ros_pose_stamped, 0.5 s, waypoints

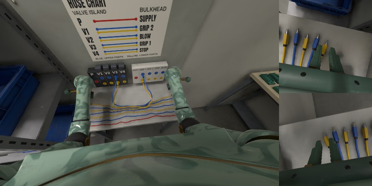R 450 -317 52, 1 -37 -93, -100 -5 0, 18. L 444 326 50, 0 38 -93, 100 -1 -1, 18. Base. Camera 100 -8 635, 53 -6 -84, -12 -99 0
right_pose: {position: {x: 0.4498, y: -0.3173, z: 0.0517}, orientation: {x: 0.710, y: -0.678, z: 0.137, w: 0.133}}
right_gripper: {position: 0.0181}
left_pose: {position: {x: 0.4438, y: 0.3264, z: 0.0505}, orientation: {x: -0.698, y: -0.690, z: -0.135, w: 0.137}}
left_gripper: {position: 0.0181}
base: {forward: 0.0000, left: 0.0000, turn_left: 0.000}

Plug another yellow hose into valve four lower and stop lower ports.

right_pose: {position: {x: 0.4490, y: -0.3132, z: 0.0304}, orientation: {x: 0.775, y: -0.602, z: 0.150, w: 0.119}}
left_pose: {position: {x: 0.4433, y: 0.3196, z: 0.0297}, orientation: {x: -0.744, y: -0.640, z: -0.146, w: 0.126}}
base: {forward: 0.0001, left: 0.0000, turn_left: 0.000}
